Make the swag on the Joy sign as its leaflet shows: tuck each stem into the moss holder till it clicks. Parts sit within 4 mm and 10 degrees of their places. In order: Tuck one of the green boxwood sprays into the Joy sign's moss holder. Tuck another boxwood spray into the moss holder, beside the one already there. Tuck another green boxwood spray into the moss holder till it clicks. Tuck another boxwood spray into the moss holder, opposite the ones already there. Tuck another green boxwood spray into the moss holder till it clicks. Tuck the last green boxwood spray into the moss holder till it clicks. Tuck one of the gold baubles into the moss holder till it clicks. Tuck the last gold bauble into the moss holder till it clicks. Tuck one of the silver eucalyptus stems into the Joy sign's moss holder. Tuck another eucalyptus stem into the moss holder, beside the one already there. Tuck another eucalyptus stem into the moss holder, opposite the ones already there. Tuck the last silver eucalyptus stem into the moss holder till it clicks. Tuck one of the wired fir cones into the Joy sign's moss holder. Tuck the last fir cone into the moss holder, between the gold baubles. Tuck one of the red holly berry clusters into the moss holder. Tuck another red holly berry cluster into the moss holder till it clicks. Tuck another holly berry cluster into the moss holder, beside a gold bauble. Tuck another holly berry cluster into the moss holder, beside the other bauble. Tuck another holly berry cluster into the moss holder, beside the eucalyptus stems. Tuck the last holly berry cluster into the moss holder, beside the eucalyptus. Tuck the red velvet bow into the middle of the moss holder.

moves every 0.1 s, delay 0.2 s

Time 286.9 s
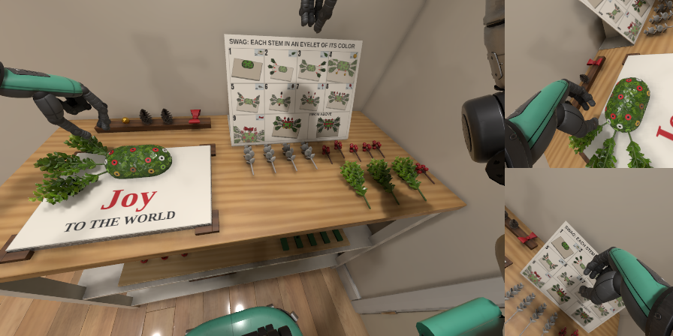C548 R530510358497600508460491591022t515529625i521565625m504566625r488566622l472568609e588524300 L414560329504600508456509411022t515472624i524435626m506435625r490460566l478461560e378527222 E486532

B498491548
B498495532
hold
hold
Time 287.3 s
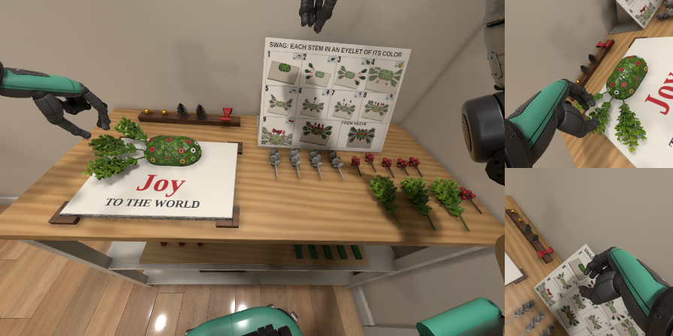C548 R530510358497600508460491591022t515529625i521565625m504566625r488566622l472568609e589524299 L414560329504600508456509411022t515472624i524435626m506435625r490460566l478461560e378527224 E486532

hold
hold
E488502
E466508
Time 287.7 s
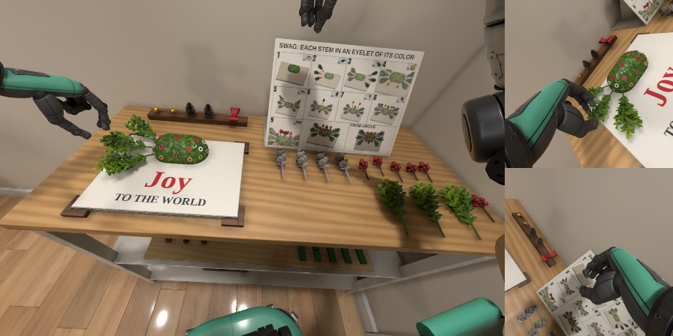C548 R530510358497600508460491591022t515529625i521565625m504566625r488566622l472568609e590524298 L414560329504600508456509411022t515472624i524435626m506435625r490460566l478461560e378527225 E486532

E443514
E436516
E450513
hold
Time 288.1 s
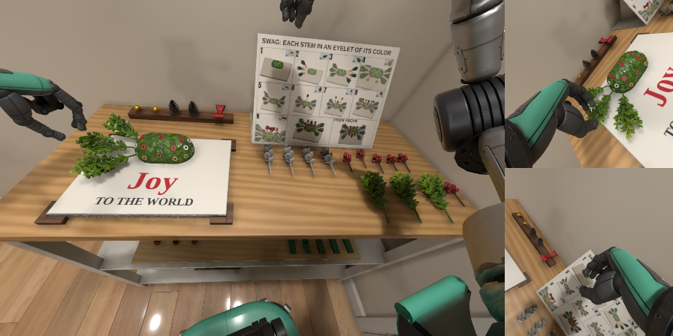C549 R507509362496600507445491583022t515529625i521565625m504566625r488566622l472568609e576524313 L398559313503600508472509404022t515472624i524435626m506435625r490460566l478461560e380526204 E476535

hold
hold
hold
hold
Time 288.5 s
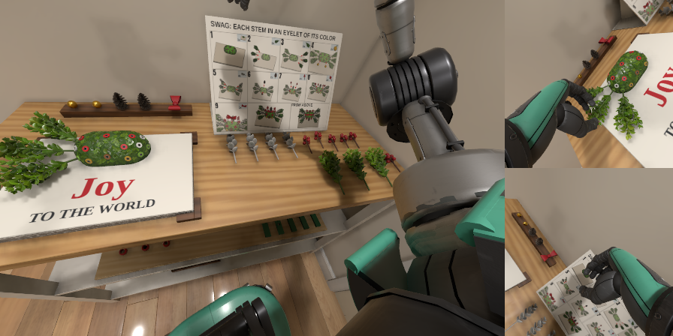C549 R494509362495600507437491577022t515529625i521565625m504566625r488566622l472568609e567523321 L390559302502600508482509402022t515472624i524435626m506435625r490460566l478461560e383526193 E470536

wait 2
Rt500497500i500504501m500501500
Rt500486502i501516503m500510502r500494497l501496499
Rt500472501i502526502m501524503r501480479l505482491
Rt500466499i502533498m502534501r502474459l507472474
Rt501473496i502524496m502530498r503484452l505477458
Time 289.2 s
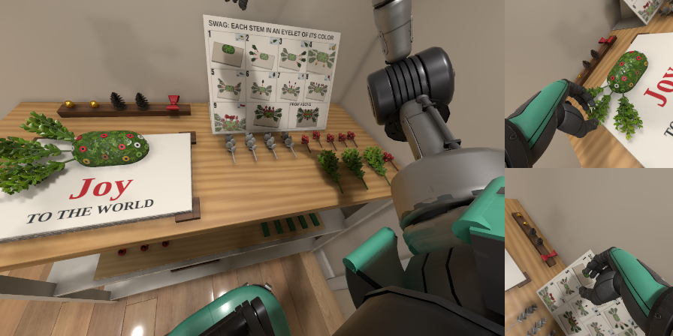C549 R494509362495600507437491577039t515520626i522576628m504572626r487561619l473565609e567523321 L390559302502600508482509402022t515472624i524435626m506435625r490460566l478461560e383526193 E470536

Ri501514497l501490463
Rl500500481
Rt500498500r500501496l501500495
Rl501500498
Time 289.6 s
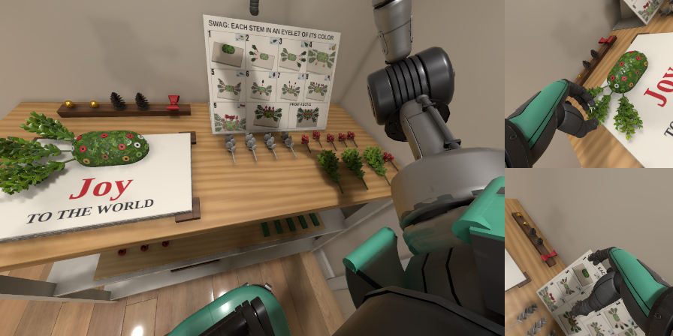C549 R494509362495600507437491577096t515489623i524606624m506606626r490540569l478538564e567523321 L390559302502600508482509402022t515472624i524435626m506435625r490460566l478461560e383526193 E470536

R504501499t500509502i500494501m500496500r500500499l500500497
R512503497i500495501m500495500
R522508495500498500500i500493501m500495500
R533514494499495499500i500496500m500495500
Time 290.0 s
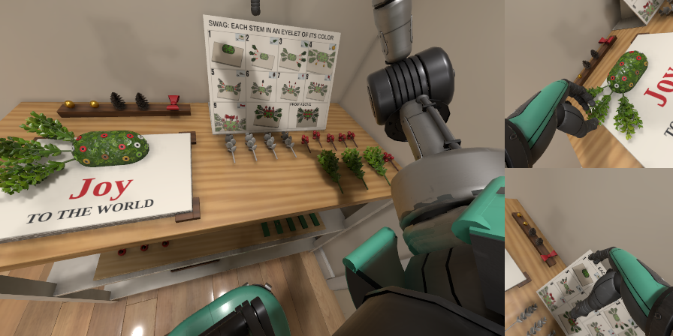C549 R496510362495600507437491577092t515495625i524601625m506603625r490540566l479539560e569524320 L390559302502600508482509402022t515472624i524435626m506435625r490460566l478461560e383526193 E470536

R542519493498491498500i500499500m500499500
R547522491497488498500t500508501i500497501m500496500r500500499l500501498
R549524490497485497500t500499500i500499500m500499500r499500500l500500499
R550524490497484496500t500506500i500496500m500496500r500500499
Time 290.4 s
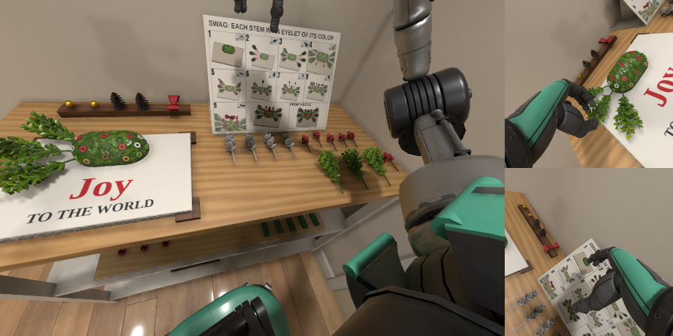C549 R509516359496600505430494571087t515497625i524598625m506600625r490540566l478539560e584530315 L390559302502600508482509402022t515472624i524435626m506435625r490460566l478461560e383526193 E470536

R551524491498484496500t500496499i500501499m500499500r500500501l501500501
R551525491498484497500
R551525491498485497500i500502500
R550524490498485496500
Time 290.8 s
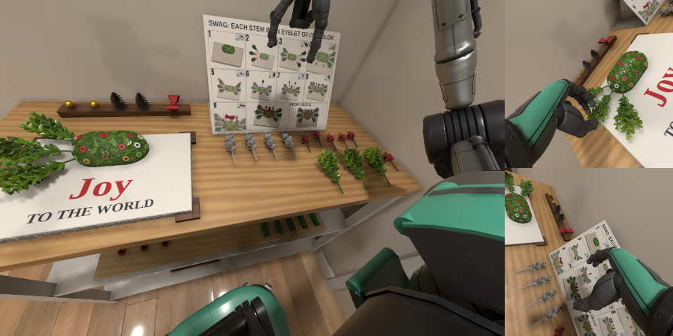C549 R530527355501600502416500554081t515500625i524596625m506597625r490540566l479539559e603532302 L390559302502600508482509402022t515472624i524435626m506435625r490460566l478461560e383526193 E470536

R550524490499485496500
R550524490499485496500e523473457
R551525490499485496500e515481465
R550525490499484496500
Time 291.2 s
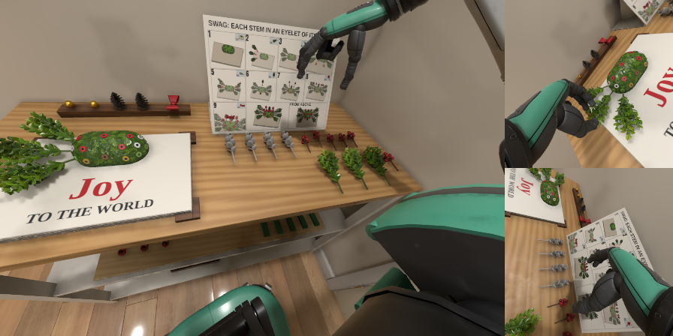C549 R553539351507600501405506531085t515497624i524597626m506597625r490540567l479539560e617521283 L390559302502600508482509402022t515472624i524435626m506435625r490460566l478461560e383526193 E470536

R550525490500484495500
R550525490500484495500
R550525489500485495500
R549526489500485495500
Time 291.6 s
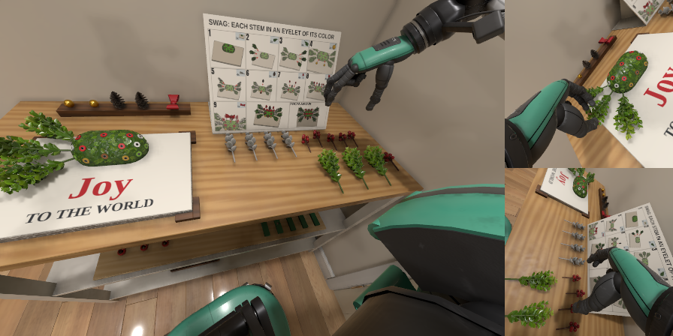C550 R575549347512599502401512508085t515497624i524597626m506597625r490540567l479539560e621516271 L390558302502600508482509402022t515472624i524435626m506435625r490460566l478461560e383526193 E470536

R549526490501485495500
R549527490501485495500
R546527491501488496500
R540526492500492497500
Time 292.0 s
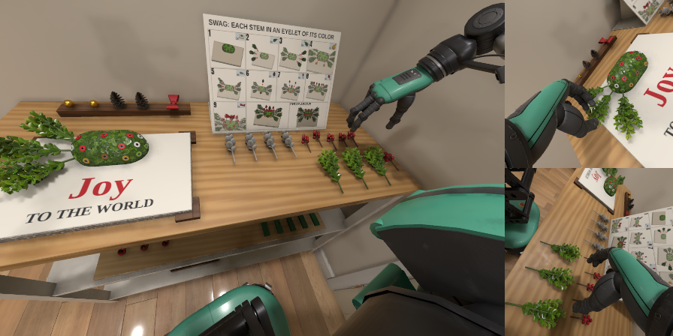C550 R593558343517598506402517490085t515497624i524597626m506597625r490540567l479539560e622515265 L390559302502600508482509402022t515472624i524435626m506435625r490460566l478461560e383526193 E470536

R532523494500496498500
R519520497
R509516500
hold
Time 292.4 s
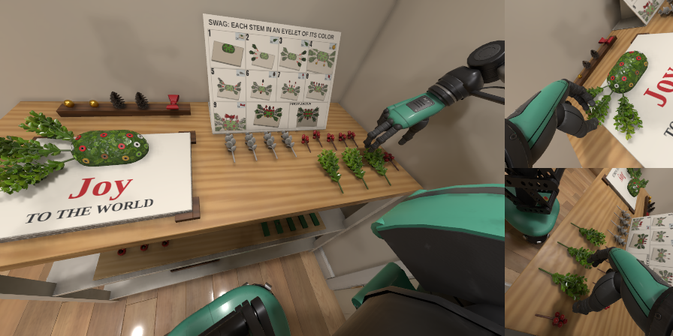C550 R609570341519598508404520480085t515497624i524597626m506597625r490540567l479539560e622515263 L390559302502600508482509402022t515472624i524435626m506435625r490460566l478461560e383526193 E470536

hold
hold
hold
R500500500
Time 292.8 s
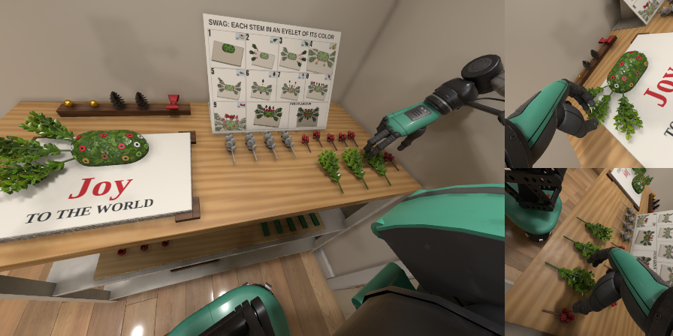C550 R610572341519598508404520480085t515497624i524597626m506597625r490540567l479539560e622515263 L390559302502600508482509402022t515472624i524435626m506435625r490460566l478461560e383526193 E470536

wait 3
R500508497
R500516494500499500500
R502520495
R503519498501499500500
